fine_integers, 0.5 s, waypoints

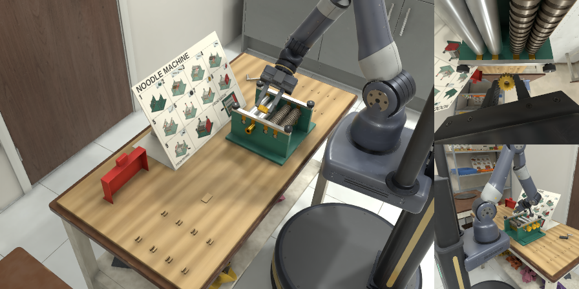R 394 84 932, 9 80 -60, -97 -6 -23, 33. Base. Camera 5 1105 1791, 35 -64 -69, -87 -49 1
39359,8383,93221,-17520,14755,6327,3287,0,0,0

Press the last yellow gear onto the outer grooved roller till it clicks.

34058,-4354,93237,-9612,19075,13064,35,1,9,-1
